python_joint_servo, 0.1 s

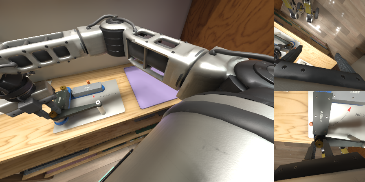R joints 91 1 -91 78 -89 89 83, 429 71 113, 0 0 -100, -9 -100 0, 25. L joints 3 126 27 113 135 -99 34, 300 310 353, 0 0 -100, 0 100 0, 110. Torso joints 368. Base. Head -42 50. Camera 97 -52 436, 48 -43 -77, -67 -74 0
right.servo_j([1.589, 0.013, -1.591, 1.369, -1.548, 1.554, 1.443])
right.gripper.move(0.025)
left.servo_j([0.050, 2.199, 0.471, 1.967, 2.358, -1.724, 0.601])
left.gripper.move(0.110)
torso.move(0.368)
base.move(0.000, 0.000, 0.000)
head.move(-0.734, 0.873)

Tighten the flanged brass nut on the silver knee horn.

right.servo_j([1.591, 0.013, -1.595, 1.370, -1.545, 1.551, 1.918])
right.gripper.move(0.000)
head.move(-0.733, 0.872)
